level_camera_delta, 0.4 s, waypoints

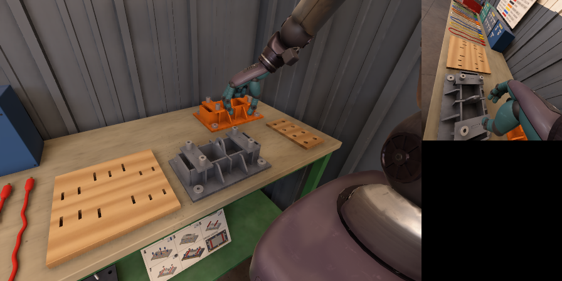R 91 249 527, -1 100 1, -99 -1 12, 40, tips 15 19 124, 23 74 125, 6 74 125, -10 41 65, -21 39 59. Base. Camera 434, 0 56 83, 100 -1 0

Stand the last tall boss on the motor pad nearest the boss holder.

R464472508499486499501t500500500i500500500m500500500r500499501l500500500 B500500500
